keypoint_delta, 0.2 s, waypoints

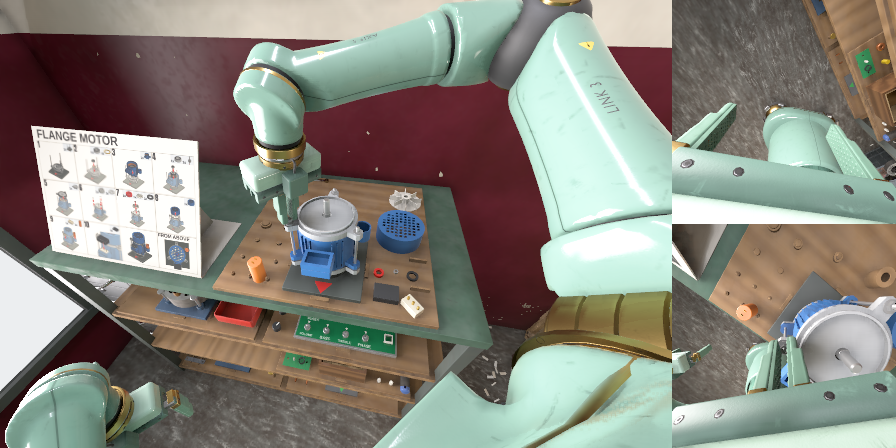R -88 285 336, -8 99 10, 78 0 63, 9. L -334 575 70, 0 100 0, 83 0 56, 110. Base. Head -34 43. Camera 1324, 0 68 74, 100 0 0

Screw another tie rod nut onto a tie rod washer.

R500500500488501492510501509 L500500500 B500500500
